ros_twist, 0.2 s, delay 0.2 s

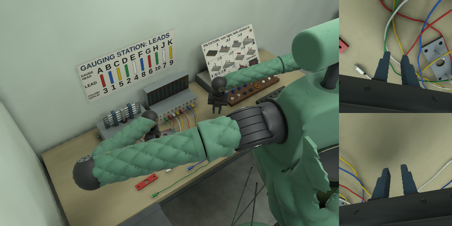R 637 80 89, 0 1 -100, -44 -90 -1, 22. L 520 499 87, 0 0 -100, 85 -52 0, 22. Base. Camera -452 634 1332, 68 -17 -72, -29 -96 -5

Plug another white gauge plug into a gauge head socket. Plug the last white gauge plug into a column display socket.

right_twist: {linear: {x: -0.116, y: -0.235, z: -0.005}, angular: {x: 0.00, y: 0.02, z: -1.03}}
right_gripper: {position: 0.022}
left_twist: {linear: {x: -0.168, y: -0.054, z: -0.003}, angular: {x: -0.02, y: -0.01, z: 1.05}}
left_gripper: {position: 0.022}
cmd_vel: {linear: {x: 0.000, y: 0.000}, angular: {z: 0.00}}
